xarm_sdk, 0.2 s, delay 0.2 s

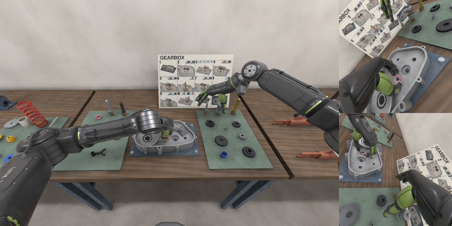R 585 -196 123, 0 0 -100, 49 87 0, 96, tips 15 -12 123, 21 106 124, 4 106 125, -13 107 122, -28 104 102. L 482 11 36, 0 0 -100, -94 33 0, 30, tips 15 -25 124, 24 -71 124, 6 -69 125, -10 -40 65, -21 -39 59. Base. Head 0 43. Camera 106 -1 534, 73 0 -68, 0 -100 0
right.set_servo_cartesian([584.5, -196.4, 122.6, -179.9, -0.1, 150.3])
right.set_gripper_position(850)
right.move_thumb(15.0, -12.0, 123.1)
right.move_index(21.1, 105.7, 124.2)
right.move_middle(4.0, 106.2, 125.3)
right.move_ring(-12.5, 106.7, 121.6)
right.move_little(-28.1, 104.4, 102.2)
left.set_servo_cartesian([481.7, 10.8, 36.2, 180.0, -0.1, -109.5])
left.set_gripper_position(270)
left.move_thumb(15.3, -24.7, 123.6)
left.move_index(23.6, -71.1, 124.4)
left.move_middle(6.2, -69.2, 124.5)
left.move_ring(-9.8, -40.4, 64.6)
left.move_little(-21.5, -39.4, 58.7)
base.move(0.0, 0.0, 0.0)
head.move(0.0, 43.0)

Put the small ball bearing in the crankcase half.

right.set_servo_cartesian([584.7, -196.4, 122.5, -179.9, 0.0, 150.3])
right.move_thumb(14.9, -11.9, 123.1)
left.set_servo_cartesian([481.6, 10.1, 45.4, 180.0, -0.1, -109.5])
left.set_gripper_position(296)
left.move_thumb(14.6, -22.4, 124.2)
left.move_index(23.6, -70.9, 125.3)
left.move_middle(6.2, -70.9, 125.1)
left.move_ring(-9.8, -40.8, 65.3)
left.move_little(-21.5, -39.2, 59.5)
base.move(-0.2, -0.2, 0.0)
head.move(0.1, 43.0)
